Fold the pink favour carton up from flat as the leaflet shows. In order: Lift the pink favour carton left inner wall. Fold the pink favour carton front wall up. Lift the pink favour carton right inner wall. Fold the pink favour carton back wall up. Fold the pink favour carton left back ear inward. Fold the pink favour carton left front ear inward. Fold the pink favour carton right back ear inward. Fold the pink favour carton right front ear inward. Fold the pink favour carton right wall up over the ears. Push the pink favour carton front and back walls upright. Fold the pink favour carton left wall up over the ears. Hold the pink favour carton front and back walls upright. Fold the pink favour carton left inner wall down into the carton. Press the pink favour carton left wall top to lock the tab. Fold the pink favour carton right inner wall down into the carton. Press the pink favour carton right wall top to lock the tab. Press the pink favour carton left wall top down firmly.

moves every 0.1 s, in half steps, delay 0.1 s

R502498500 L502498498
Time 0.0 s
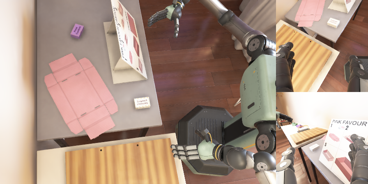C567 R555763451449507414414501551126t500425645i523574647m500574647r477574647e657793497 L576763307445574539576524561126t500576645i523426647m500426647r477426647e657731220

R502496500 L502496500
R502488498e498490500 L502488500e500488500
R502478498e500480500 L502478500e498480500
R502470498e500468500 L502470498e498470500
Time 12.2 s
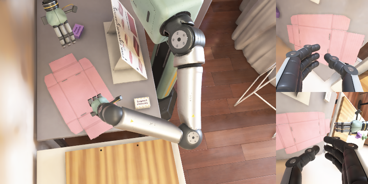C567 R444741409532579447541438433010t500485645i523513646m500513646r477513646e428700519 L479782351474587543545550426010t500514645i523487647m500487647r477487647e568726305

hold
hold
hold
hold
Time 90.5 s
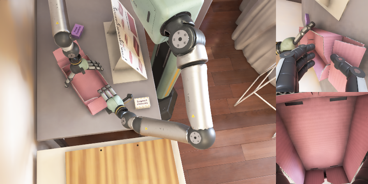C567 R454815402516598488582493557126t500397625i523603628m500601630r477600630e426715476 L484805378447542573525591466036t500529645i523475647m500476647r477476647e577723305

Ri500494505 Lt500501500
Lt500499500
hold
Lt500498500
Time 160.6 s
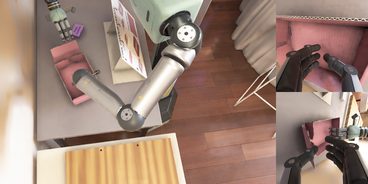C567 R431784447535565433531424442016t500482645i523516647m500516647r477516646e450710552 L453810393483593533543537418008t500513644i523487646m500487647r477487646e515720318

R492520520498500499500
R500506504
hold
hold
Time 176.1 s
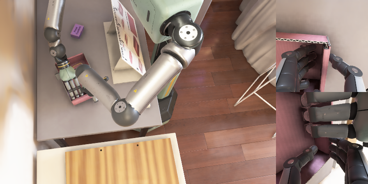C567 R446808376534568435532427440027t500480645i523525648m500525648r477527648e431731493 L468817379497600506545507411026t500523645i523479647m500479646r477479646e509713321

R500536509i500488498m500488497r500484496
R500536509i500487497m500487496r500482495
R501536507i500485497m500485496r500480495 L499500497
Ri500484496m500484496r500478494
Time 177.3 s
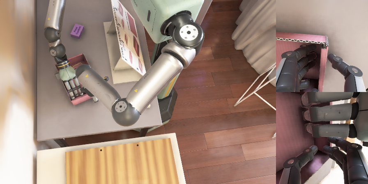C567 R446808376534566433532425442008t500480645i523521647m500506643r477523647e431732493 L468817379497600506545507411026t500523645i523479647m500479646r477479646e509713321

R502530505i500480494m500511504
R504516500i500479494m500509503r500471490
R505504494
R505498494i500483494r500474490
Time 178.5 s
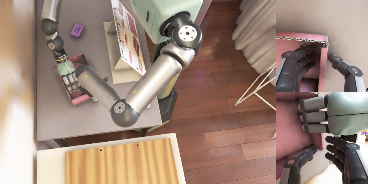C567 R444795383531573439533432435020t500480645i523518647m500518647r477517646e428723499 L467817378497600506545507411026t500523645i523479647m500479646r477479646e509713321

R487460563509500505500t500497500i500503500m500503500r500504500
R490462562509500505500t500500499i500501500m500500499r500501500
R489464560509498505500t500496500i500504501m500503500r500504500
R488464557508498502500t500500499i500501500m500501500r500501500
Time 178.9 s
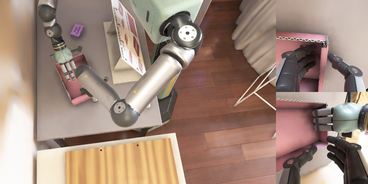C567 R441786397528578444536437431023t500479645i523520647m500520646r477520647e427715510 L467817378497600506545507411026t500523645i523479647m500479646r477479646e509713321

R488464557508500502500t500496500i500503500m500504500r500503500
R488464557509500505500t500499500i500500499m500501500r500501500
R490464558509500505500t500496500i500504500m500504500r500504500
R490464558509500505500t500499500i500501500m500501500r500501500e507464538
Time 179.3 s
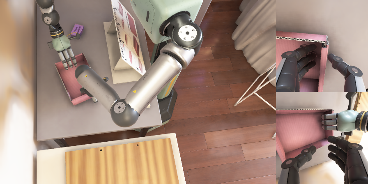C567 R439779409526582449537443427028t500476645i523522646m500522647r477522647e429708519 L467817378497600506545507411026t500523645i523479647m500479646r477479646e509713321

R489466551507500504500t500496500i500504500m500504500r500504500
R492474541505498503500t500493500i500507500m500506500r500506500
R496484525504498500500t500490500i500510500m500509500r500509500
Rt500489500i500511500m500511500r500511500
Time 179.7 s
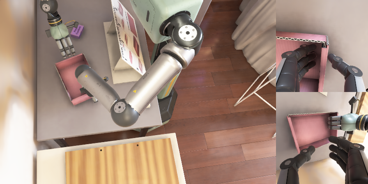C567 R437773419525584452539446425040t500470645i523529647m500528647r477528647e430703526 L467817379497600506545507411026t500523645i523479647m500479646r477479646e509713321

R502498501502500501500t500488500i500511500m500512500r500512500
Rt500488500i500512500m500512500r500512500
Rt500489500i500511500m500510500r500510500
Rt500492500i500507500
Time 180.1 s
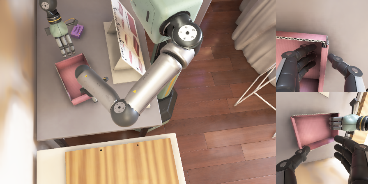C567 R436773419524585453539447425066t500458645i523542647m500542647r477542647e430703525 L467817378497600506545507411026t500523645i523479647m500479646r477479646e509713321

hold
Rm500502500
L503486499
L503462499
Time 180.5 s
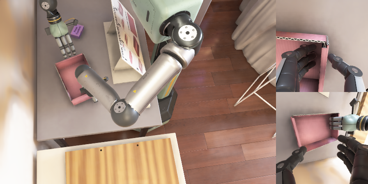C567 R436773419524585453539447425074t500453645i523545647m500545647r477545647e430703525 L467816378497600506545507411026t500523645i523479647m500479646r477479646e509712320

L504436500504500502500
L505416498
L507414495505500503500t500502500i500498500m500498500r500498500
L508424489509500505500
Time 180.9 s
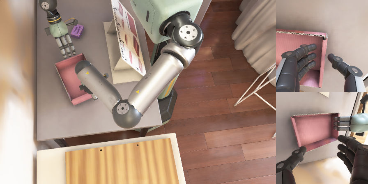C567 R437773419524585453539447425074t500453645i523545647m500545647r477545647e430703525 L468802378495600508545509411026t500523645i523479647m500479646r477479646e513704316

L509440482511500506500t500504500i500497500m500497500r500497500e544470469
L509454478514500507500t500506500i500494500m500495500r500495500e553478467
L510462476516500508500t500503500i500497500m500497500r500497500e563488466
L510462476516500508500t500505500i500495500m500495500r500495500e567488467
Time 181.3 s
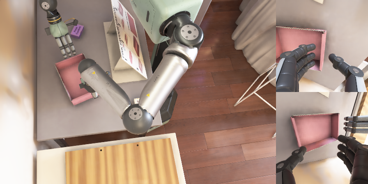C567 R436773419524585453539447425074t500453645i523545647m500545647r477545647e430703525 L469790374491598517545520413035t500527645i523474647m500475646r477475646e525699308

L510464476516500508500t500502500i500498500m500498500r500498500
L510464476516500508500t500505500i500495500m500495500r500495500
L509464475516500508500t500503500i500498500m500498500r500498500
L510464476516502508500t500505500i500495500m500495500r500495500
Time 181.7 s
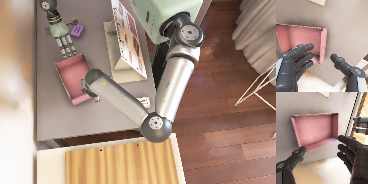C567 R437773419524585453539447425074t500453645i523545647m500545647r477545647e430703525 L471781369484594530543534416044t500531645i523470647m500470646r477470647e540697303

L511464474516502508500t500502500i500498500m500498500r500498500
L510464476518500509500t500505500i500495500m500495500r500495500
L508472481515500506500t500508500i500493500m500493500r500493500
L505486491t500511500i500490500m500490500r500490500
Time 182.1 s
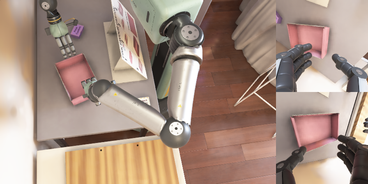C567 R437773419524585453539447425074t500453645i523545647m500545647r477545647e430703525 L473774364479589541540547421053t500536645i523465647m500465646r477465647e553697300

Lt500511500i500489500m500489500r500489500
hold
Lt500505500
hold
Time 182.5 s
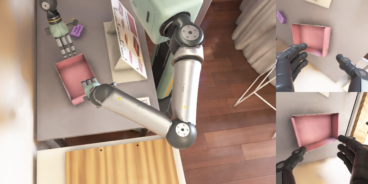C567 R436773419524585453539447425074t500453645i523545647m500545647r477545647e430703525 L472773364479588542540547421073t500546645i523455647m500455646r477455647e553697300

hold
L504500502
hold
hold
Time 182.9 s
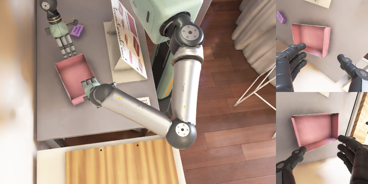C567 R437773419524585453539447425074t500453645i523545647m500545647r477545647e430703525 L473774364479588542540547421074t500547645i523455647m500455646r477455647e553697300

hold
hold
hold
hold
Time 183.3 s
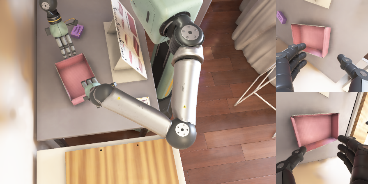C567 R437773419524585453539447425074t500453645i523545647m500545647r477545647e430703525 L473774364479588542540547421074t500547645i523455647m500455646r477455647e553697300

hold
hold
hold
hold
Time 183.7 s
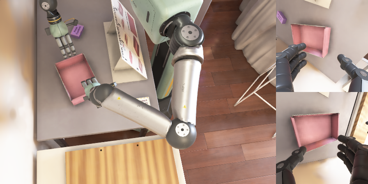C567 R437773419524585453539447425074t500453645i523545647m500545647r477545647e430703525 L473774364479588542540547421074t500547645i523455647m500455646r477455647e553697300

done
